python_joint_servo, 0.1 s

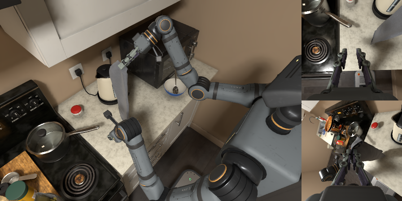R joints 69 -19 74 34 -104 24, 628 87 1338, 30 74 -60, 33 -67 -67, 4. L joints 21 21 124 23 -110 14, 534 261 1101, 53 -3 -85, 0 -100 3, 28. Torso joints 785. Camera 181 463 1816, 38 -50 -78, -76 -65 4
right.servo_j([1.206, -0.326, 1.292, 0.599, -1.816, 0.427])
right.gripper.move(0.004)
left.servo_j([0.359, 0.364, 2.173, 0.410, -1.920, 0.242])
left.gripper.move(0.028)
torso.move(0.785)

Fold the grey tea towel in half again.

right.servo_j([1.234, -0.321, 1.274, 0.609, -1.818, 0.438])
right.gripper.move(0.005)
